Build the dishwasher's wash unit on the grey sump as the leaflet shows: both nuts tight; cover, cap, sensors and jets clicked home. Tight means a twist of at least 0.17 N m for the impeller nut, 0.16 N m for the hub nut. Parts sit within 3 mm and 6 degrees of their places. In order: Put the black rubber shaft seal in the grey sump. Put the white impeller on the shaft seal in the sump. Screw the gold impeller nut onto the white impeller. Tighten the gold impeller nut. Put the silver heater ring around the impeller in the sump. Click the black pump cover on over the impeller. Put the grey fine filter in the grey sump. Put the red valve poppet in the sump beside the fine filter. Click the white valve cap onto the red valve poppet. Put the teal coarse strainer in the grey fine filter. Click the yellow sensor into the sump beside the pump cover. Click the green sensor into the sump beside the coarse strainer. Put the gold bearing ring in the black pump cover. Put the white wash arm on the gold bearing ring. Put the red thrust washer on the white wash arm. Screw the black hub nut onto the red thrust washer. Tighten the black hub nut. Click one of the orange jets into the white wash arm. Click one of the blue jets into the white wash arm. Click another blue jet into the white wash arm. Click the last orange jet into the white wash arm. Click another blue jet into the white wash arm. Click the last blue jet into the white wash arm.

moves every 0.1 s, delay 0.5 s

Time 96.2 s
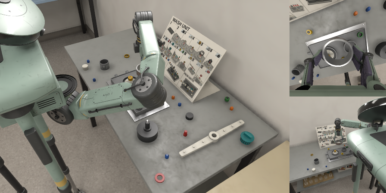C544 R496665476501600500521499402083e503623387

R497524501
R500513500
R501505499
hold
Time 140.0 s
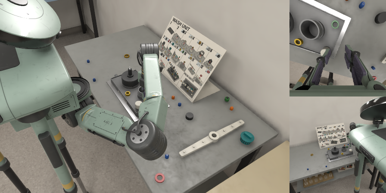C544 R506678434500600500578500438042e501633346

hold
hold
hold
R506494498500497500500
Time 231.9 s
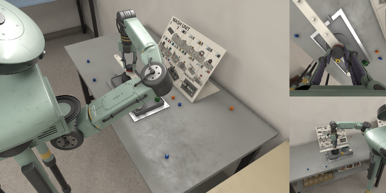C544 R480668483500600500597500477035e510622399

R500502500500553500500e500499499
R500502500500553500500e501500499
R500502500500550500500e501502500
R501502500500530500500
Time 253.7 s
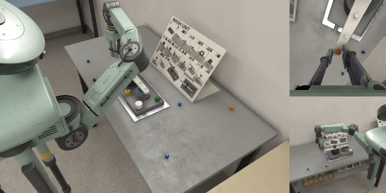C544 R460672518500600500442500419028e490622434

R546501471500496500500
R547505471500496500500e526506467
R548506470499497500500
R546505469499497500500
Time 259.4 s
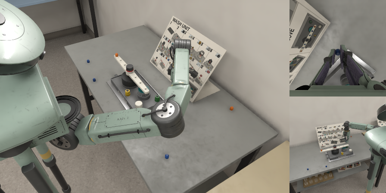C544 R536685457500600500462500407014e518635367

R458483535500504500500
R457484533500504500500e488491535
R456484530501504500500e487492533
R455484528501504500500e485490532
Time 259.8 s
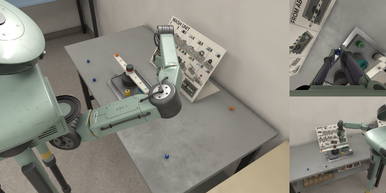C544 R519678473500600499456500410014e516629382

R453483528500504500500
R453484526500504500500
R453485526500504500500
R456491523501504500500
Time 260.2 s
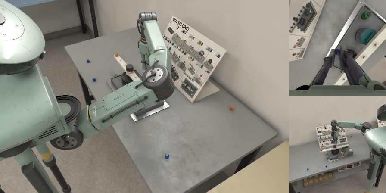C544 R500671488500600500451500413014e511624398

R463499519501503501500
R477510513
R490518506
R497515502
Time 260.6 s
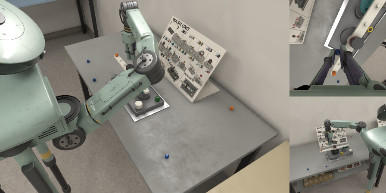C544 R480663500500600499445500416014e503619412

R500506500500500500500
hold
hold
R500504500500500499500
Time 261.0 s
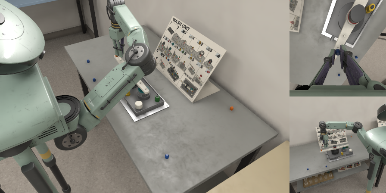C544 R467665507500600500442500418014e496618423

R500506500
R500505500500500499500
hold
hold
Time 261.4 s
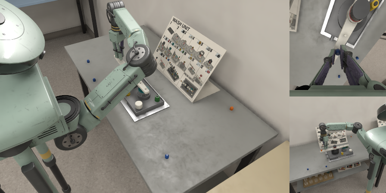C544 R466668507500600500442500418014e497619423

R500500500
hold
hold
R500501500
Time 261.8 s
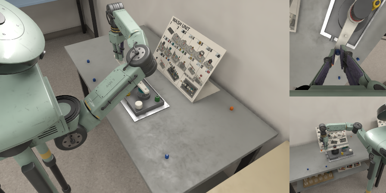C544 R466670507501600500442500418014e497620423

R500502500501500500500
R500504500
R500505500
R500504500
R500502500
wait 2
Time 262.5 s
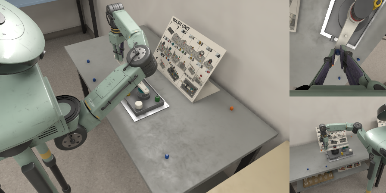C544 R466670507501600501442501418014e497620423

hold
hold
hold
R500503500500500501500
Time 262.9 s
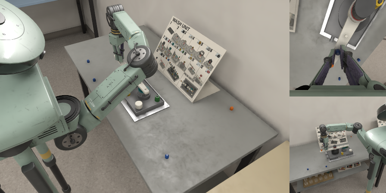C544 R466672507501600501442501418014e497620423

R500506500
R500505500499500501500
hold
R500497500
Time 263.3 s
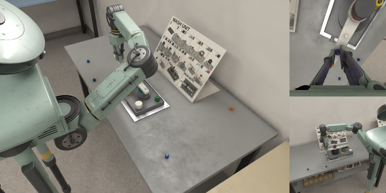C544 R466672507501600501442501418014e497620423

R500493500
hold
R500498500
hold
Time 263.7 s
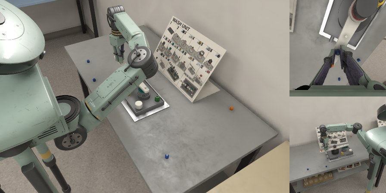C544 R466673507500600500442500418014e498621423

hold
R500501500
R500503500500500500514
R500502500500500500510
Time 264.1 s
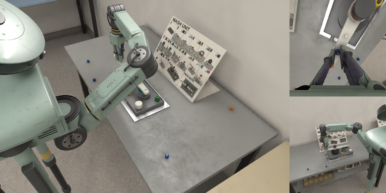C544 R466671507500600500442500418014e498621423

R500501500
hold
R500498500
R500489499
R502478495500500500508
R507471482e504489484
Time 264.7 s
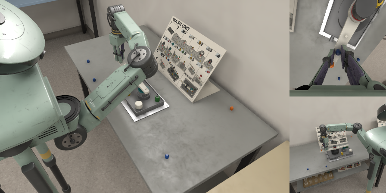C544 R466672507500600500442500418023e498621423

R513470469e511488472
R518481458
R521492451
R522499449
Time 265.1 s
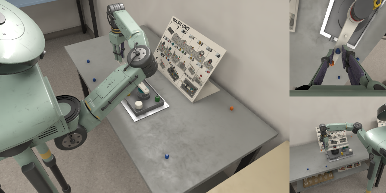C544 R466669507500600500443500418024e497620423

R522500449
R522501448e515506449
R521501448
R522501449
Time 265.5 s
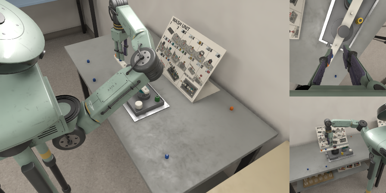C544 R472659492500600501442501418032e502615411

R522500448
R521500448e503512449
R522501448e500515449
R523501448e497516449
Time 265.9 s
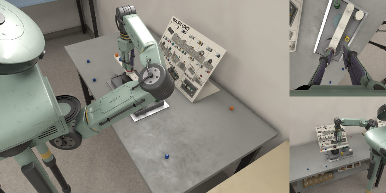C544 R482659470500600501442501418032e509615388

R521501449e493516451
R522500448e489515450
R522500447499500500500e479505448
R521500449e474501450
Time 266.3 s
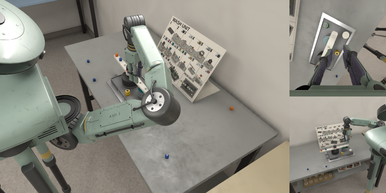C544 R491658447500600501442501418032e511619365

R521501449e469499452
R522501449e463495455
R522500449e463496460
R522500449e464498465
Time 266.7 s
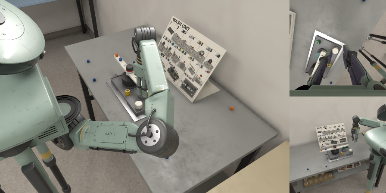C544 R501658425500600501442501418032e508626342

R521502450e466500470
R520511452e471509473
R518523457e471507477
R512538472e479510482
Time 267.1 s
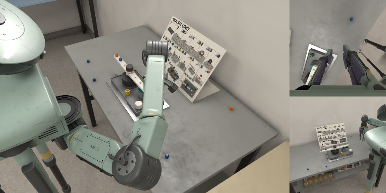C544 R510659402500600501442501418032e495626320

R506548486
R503553495
R501553499
R499541501
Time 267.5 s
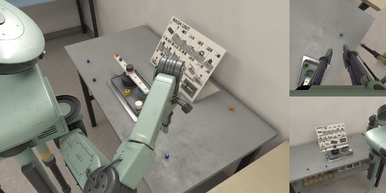C544 R519662381500600501442501418032e480628306

R499528501
R500513500
hold
R500500500
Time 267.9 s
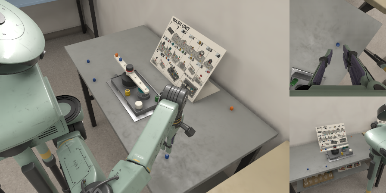C544 R522683375499600500442500418032e474635300

hold
R500501500
R500506500
R499511501
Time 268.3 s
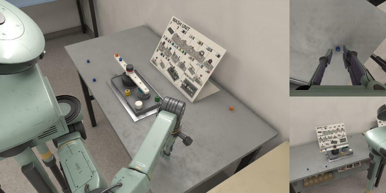C544 R522694375500600500442500418032e475641298

R499513501
R500512500
R500507500
R500504500
hold
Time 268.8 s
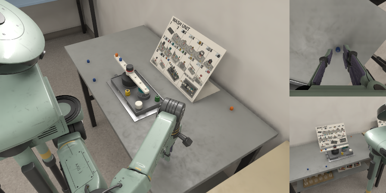C544 R522695375500600500442500418032e475642298

hold
R500500500500500500477
hold
hold
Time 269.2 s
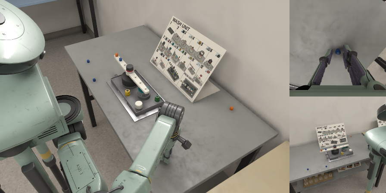C544 R521700375500600500442500418032e475644298

hold
hold
hold
hold
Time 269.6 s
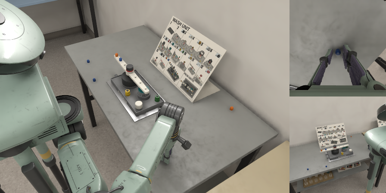C544 R521700375500600500442500418028e475644298

R500500500500500500494
R500499500
R500491500500500500504
R500483500
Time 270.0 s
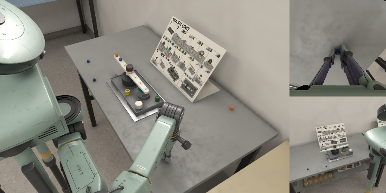C544 R521700375500600500442500418014e475644298

R500480500
R500482500
R500489500
hold
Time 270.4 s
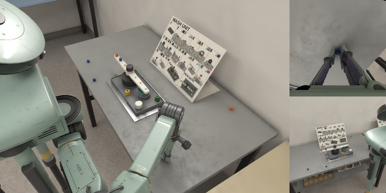C544 R521699375500600500442500418014e475644298

hold
hold
R500489500e501499501
R500476500
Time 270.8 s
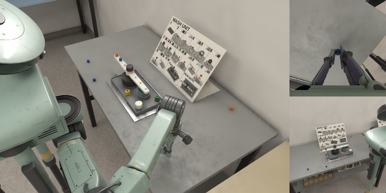C544 R521691375500600500442500418014e475640298

R500461500
R499451501
R498447504
R496449510
R490459524
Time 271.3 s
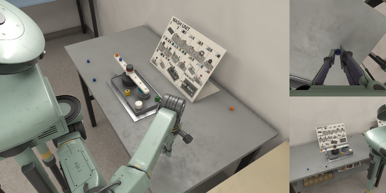C544 R522689375500600500442500418014e475639299

R485472538e520481523
R482486547e530492526
R480496550e530492529
R479500551e531495532
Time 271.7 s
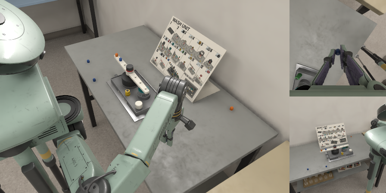C544 R521670376500600500442501418014e474630301

R479500550e532498535
R479500551e527491539
R480500551e522486541
R480500551e526495545
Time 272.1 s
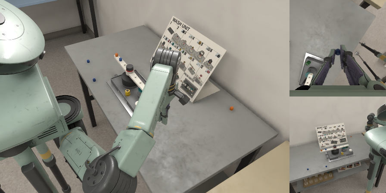C544 R515656391500600500442500418014e482621311

R480501551e525499548
R480501551e524503552
R479500550e518500553
R479500551e515501556
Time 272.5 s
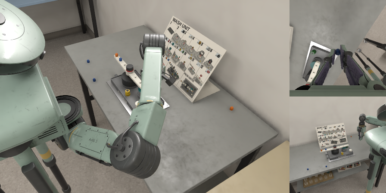C544 R506656413500600499442499418014e495617327

R480500551e512503557
R480501551e505499555
R480501550e497494552
R480500551e494496552
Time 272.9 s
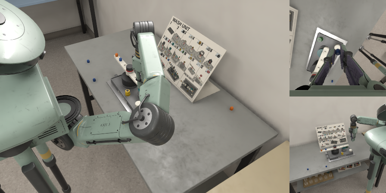C544 R497656436500600499442499418014e506616348

R480500551e496507555
R481500551e493509555
R481503550e487504551
R482511545e487505543
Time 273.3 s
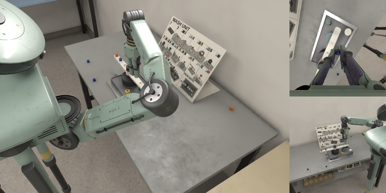C544 R488656458500600499442499418014e510615373

R486521537
R493526523
R498523509
R501515502501501500500
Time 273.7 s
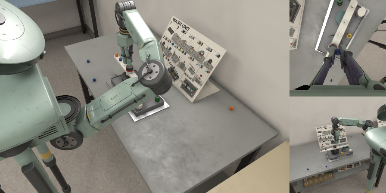C544 R479656481500600499442499418014e507617398

R502507500
hold
hold
R500500499
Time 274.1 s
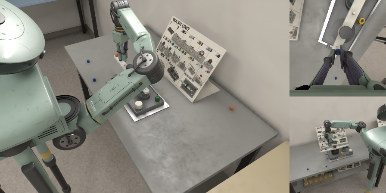C544 R472664496500600499442499418014e503620413

hold
R500500500
R500503500
R500506500500500499500
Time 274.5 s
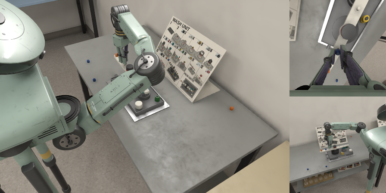C544 R472668497500600500442500419014e504621413

R500506500
hold
hold
hold
R500501500
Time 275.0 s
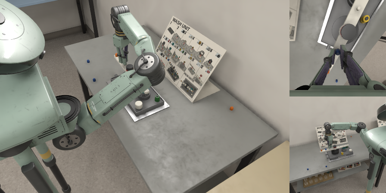C544 R472669497500600500442500419014e504621413

R500502500499500499500
R500504500
R500505500
hold
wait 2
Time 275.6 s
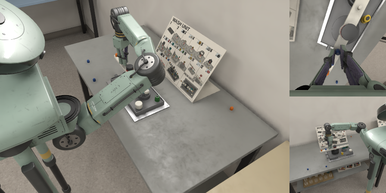C544 R472670497501600500442501419014e504622413

R500503500500500501500
R500505500501500502500
R500504500
hold
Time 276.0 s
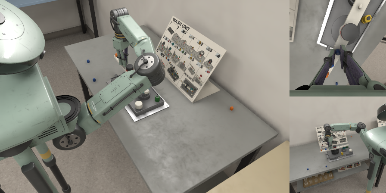C544 R472672497502600499442500419014e504622414

R500499500
R500497500
R500497500
hold
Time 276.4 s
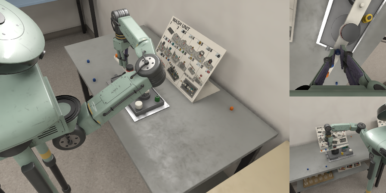C544 R472672497500600500442500419014e505623413

hold
R500500500
R500501500500500500514
R500500500500500500510
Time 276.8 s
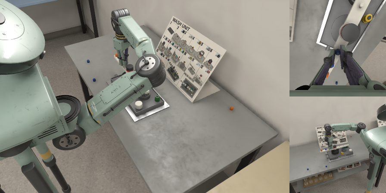C544 R472672497500600500442500419014e505623413

R500500500
hold
R500499500
R500489500
R500479500
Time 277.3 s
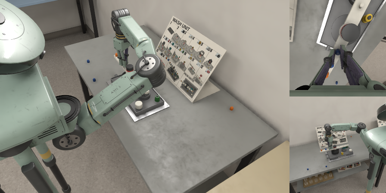C544 R472672497500600501442500419016e505623413

R499476500
R500479500
R500487500
hold
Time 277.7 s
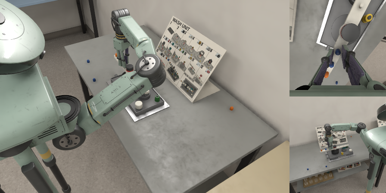C544 R472672497500600500442500419024e505623413

hold
hold
hold
B502500500
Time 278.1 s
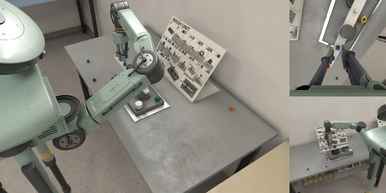C544 R472663497500600501442500419024e503619413

B510500500
B523501500
B534501500
B535500500
B524500500
